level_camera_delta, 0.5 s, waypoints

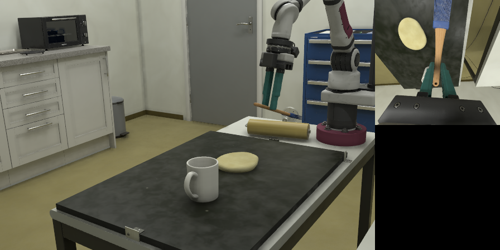R 208 270 1114, -19 97 -15, 66 1 -75, 16. Camera 479, -1 27 96, 100 4 0

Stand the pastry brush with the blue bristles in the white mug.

R382429393454465537484
